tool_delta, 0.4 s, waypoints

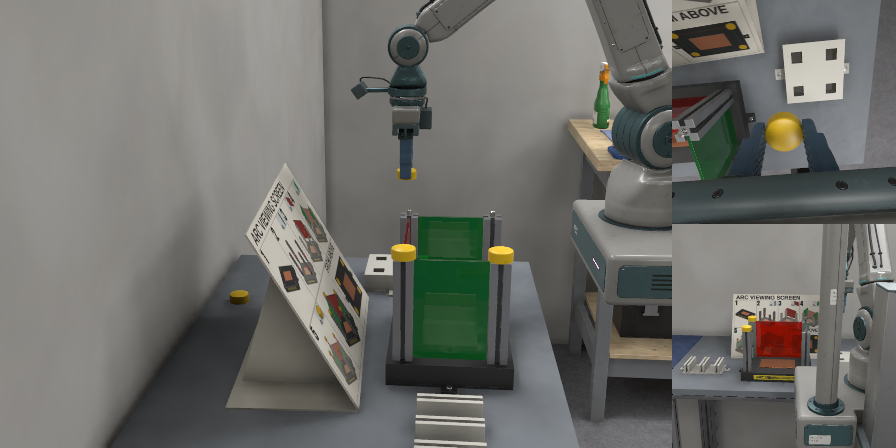R 123 373 1537, -1 100 0, 12 0 99, 35. Base. Camera 619, 0 30 96, 100 2 0

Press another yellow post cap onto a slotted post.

R386407479500500500490 B500500500
